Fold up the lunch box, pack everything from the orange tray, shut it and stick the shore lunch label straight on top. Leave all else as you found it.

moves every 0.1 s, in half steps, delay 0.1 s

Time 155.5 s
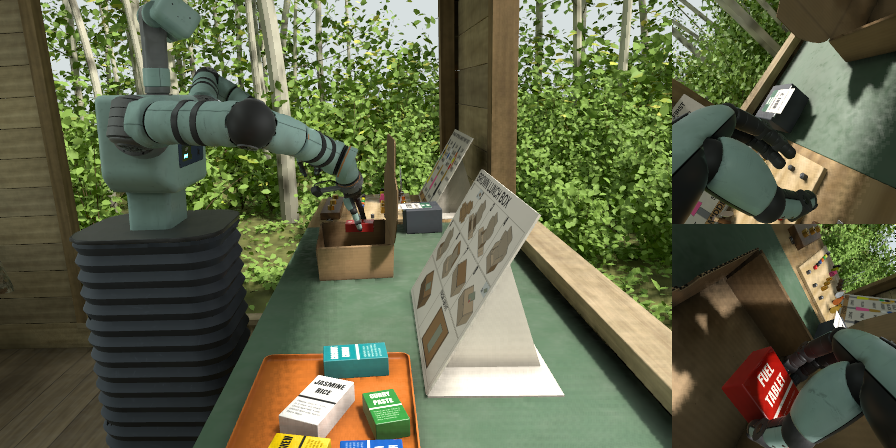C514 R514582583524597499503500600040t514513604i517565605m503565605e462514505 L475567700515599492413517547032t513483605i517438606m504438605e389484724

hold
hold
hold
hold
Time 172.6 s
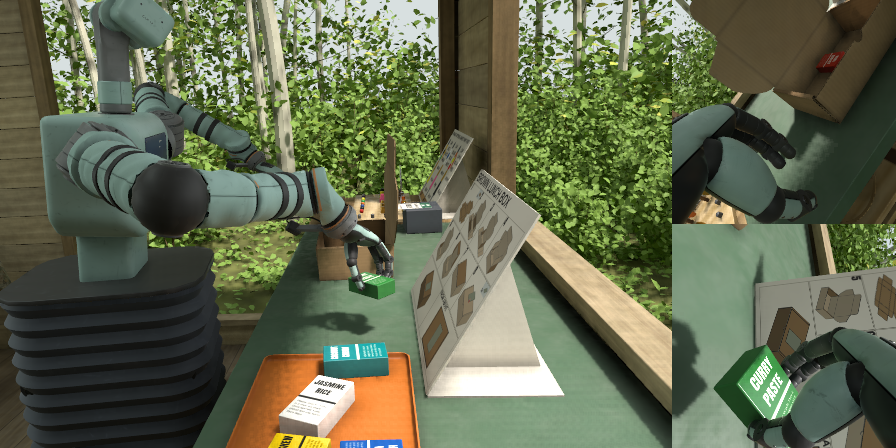C514 R515584481517597482572501570040t513513605i518565605m503565605e449529410 L454576644516599495407517532032t513483605i517438606m504438605e363496653

R497492605501476499500
R499492603503476500500
R499492603503476500500
R499492603501476499500
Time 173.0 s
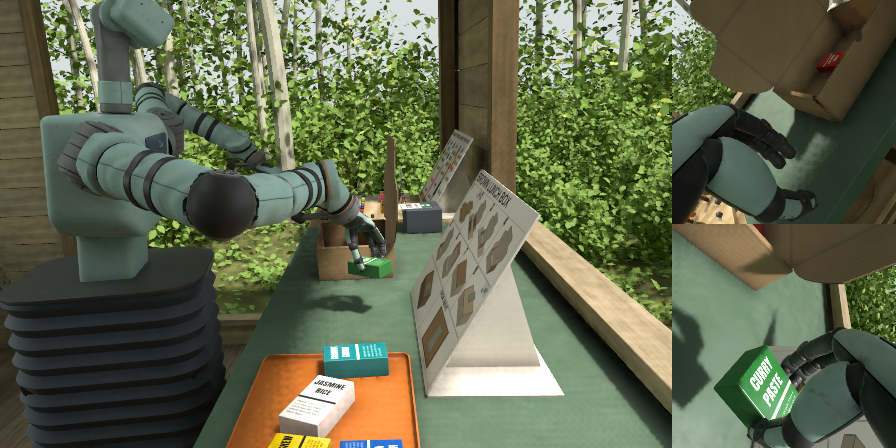C514 R515584505520597485557501582040t513513605i518565605m503565605e461534423 L454576644516599495407517532032t513483605i517438606m504438605e363496653

R500494602500476500500
R500494599500476500500
R500492599501476499500
R499494600501476499500
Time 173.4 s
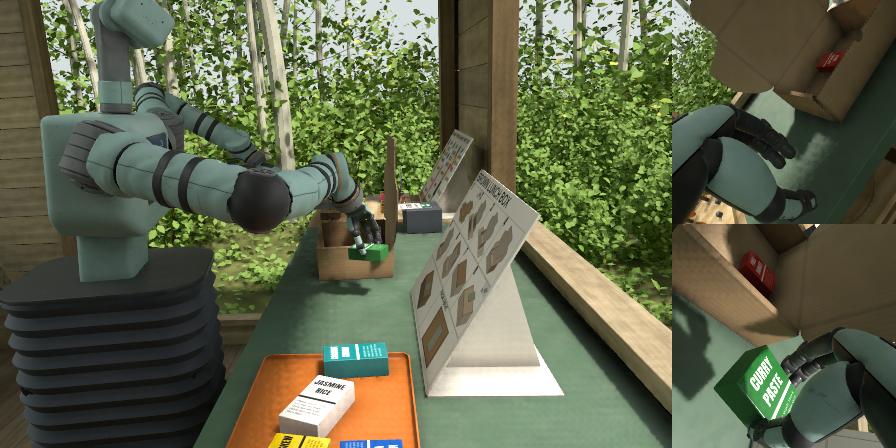C514 R516583532522597489539501592040t513513605i518565605m503565605e472537445 L454576645516599495407517532032t513483605i517438606m504438605e363496653

R499494603501476499500
R497492602503476500500
R497492599501476499500
R500492599501478499500
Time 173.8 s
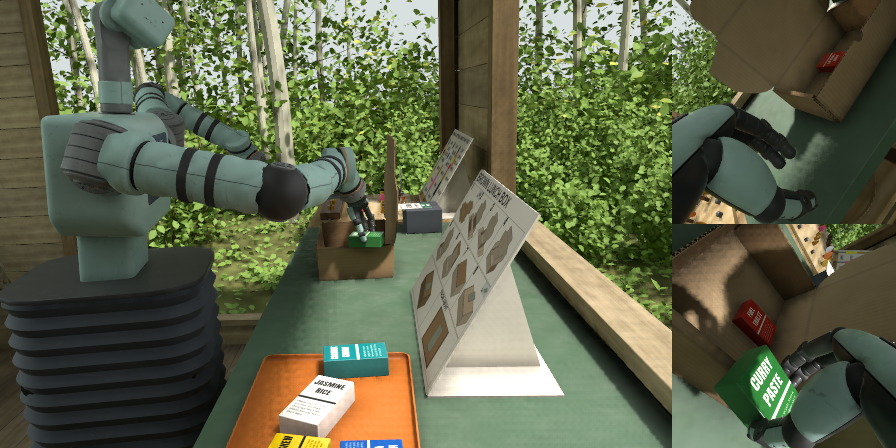C514 R516582553523597493524501597040t513513605i518565605m503565605e476537460 L454576645516599495407517532032t513483605i517438606m504438605e363496653

R502492600501478499500
R500492599504476499500
R500492591504478499500
R501494576501482499500
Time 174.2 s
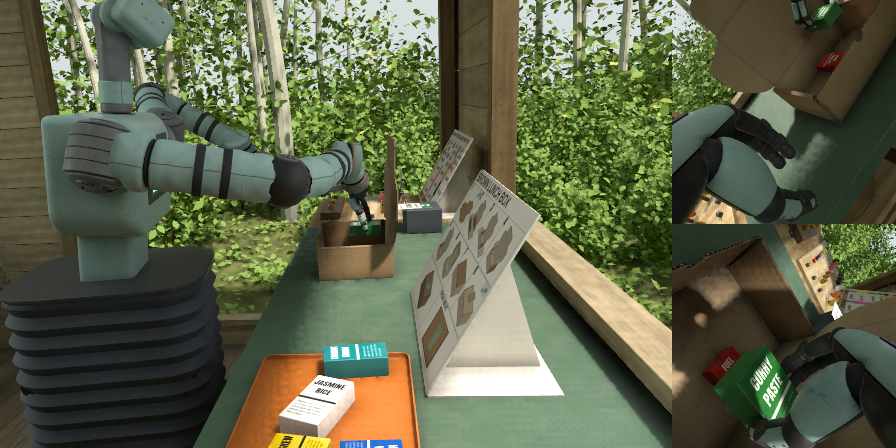C514 R516582576524597498506501600040t513513605i518565605m503565605e476536483 L454576645516599495407517532032t513483605i517438606m504438605e363496653

R500496552501488499500
R498498521
hold
hold
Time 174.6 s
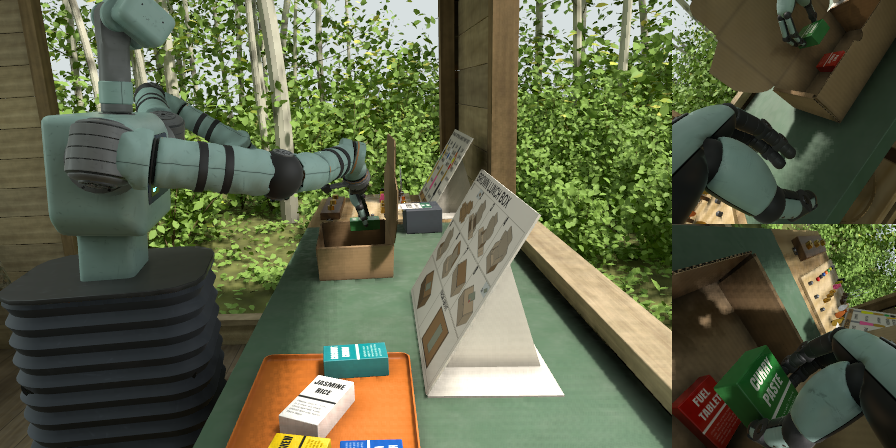C514 R516582586524597500498501600040t513513605i518565605m503565605e472536497 L454576645516599495407517532032t513483605i517438606m504438605e363496653

R499496496501500499500
R506510500
R517534506500502500500
R515554507
